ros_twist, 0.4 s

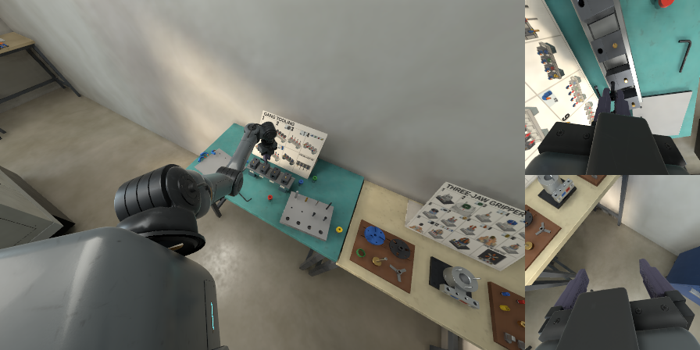R 531 -294 1105, 61 -11 -79, -4 -99 11, 94. L 358 692 1026, 0 5 -100, -97 -26 -1, 12. Base. Head 76 56. Camera 177 69 1800, 14 55 -83, 97 -24 0

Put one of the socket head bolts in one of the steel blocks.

right_twist: {linear: {x: 0.000, y: 0.000, z: 0.000}, angular: {x: 0.00, y: 0.00, z: 0.00}}
right_gripper: {position: 0.094}
left_twist: {linear: {x: 0.001, y: -0.001, z: -0.015}, angular: {x: 0.00, y: 0.00, z: 0.00}}
left_gripper: {position: 0.000}
cmd_vel: {linear: {x: 0.000, y: 0.000}, angular: {z: 0.000}}
head: {pan: 0.00, tilt: 0.00}
